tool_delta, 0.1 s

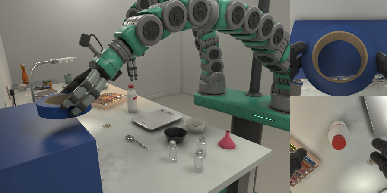R -86 206 1109, 1 100 0, 27 0 -96, 100, tips 0 -59 146, 12 58 147, -12 58 147. L -177 126 425, -71 59 -38, -47 0 88, 102, tips 0 62 146, 12 -56 147, -12 -57 147. Camera 421, -1 29 96, 100 5 0

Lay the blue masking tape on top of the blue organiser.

R493502523500499500501t500500500i500500500m500500500 L509479514503502497485t500468500i500527499m500527499
